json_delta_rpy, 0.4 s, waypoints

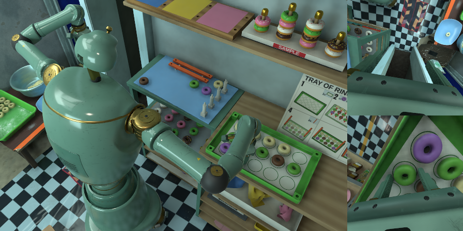R 336 -547 23, 0 0 -100, 67 74 0, 64. L 407 420 169, 0 0 -100, 1 100 0, 110. Base. Camera -355 -700 1105, 51 38 -77, 56 -83 -3

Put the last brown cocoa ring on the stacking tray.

{"right": {"position": {"x": 7.0, "y": 34.8, "z": 38.2}, "rotation": {"roll": 0.0, "pitch": -0.2, "yaw": 0.0}, "grip": 0.62}, "left": {"position": {"x": 0.4, "y": 0.2, "z": -1.1}, "rotation": {"roll": 0.1, "pitch": 0.0, "yaw": 0.5}}, "base": {"forward": -0.1, "left": -0.5, "turn_left": 0.0}}
